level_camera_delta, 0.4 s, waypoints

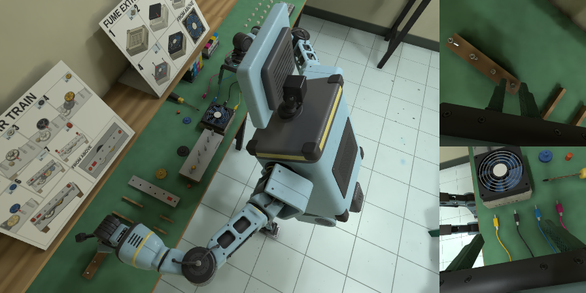R 55 988 877, -23 86 -45, -90 -1 44, 110. L -425 1047 172, -37 93 1, 2 -1 100, 24. Base. Camera 1892, 0 88 48, 100 0 0

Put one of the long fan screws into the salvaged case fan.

R500500500 L500500500500500500476 B500500500
